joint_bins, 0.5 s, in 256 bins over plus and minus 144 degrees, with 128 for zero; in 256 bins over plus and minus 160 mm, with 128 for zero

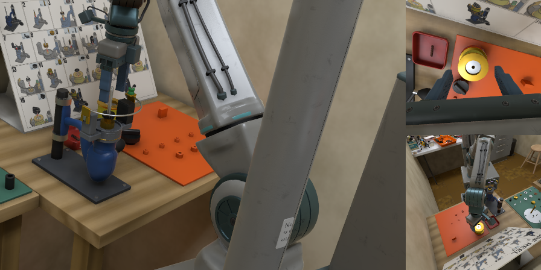R joints -11 42 -31 81 23 63 -61, 644 -85 93, 0 0 -100, 61 -79 0, 72. Torso joints 380. Camera -370 492 564, 69 -59 -42, -56 -80 19

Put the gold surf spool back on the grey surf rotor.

127 129 127 129 130 126 127 167 128
